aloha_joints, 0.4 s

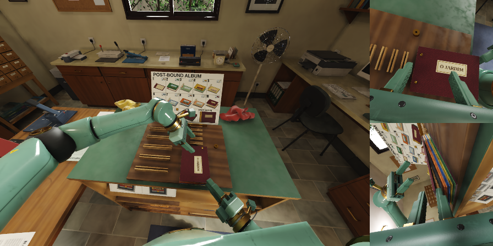R joints -47 -8 0 125 -90 38 -26, 275 -124 63, 88 46 -10, -13 3 -99, 19. L joints 74 16 -85 86 -108 71 -57, 435 -78 122, -13 -55 -82, -98 20 2, 70. Torso joints 407. Base. Head -7 46. Camera 124 -9 570, 69 -8 -72, -12 -99 0
[1.299, 0.273, -1.479, 1.507, -1.877, 1.236, -0.989, 0.64, -0.820, -0.134, 0.002, 2.177, -1.565, 0.668, -0.462, 0.18, 0.407, 0.000, 0.000, 0.000, -0.121, 0.798]

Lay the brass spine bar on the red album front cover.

[1.299, 0.273, -1.479, 1.506, -1.877, 1.236, -0.990, 0.64, -0.912, -0.011, 0.149, 2.268, -1.448, 0.784, -0.531, 0.18, 0.407, 0.000, 0.000, 0.000, -0.122, 0.799]
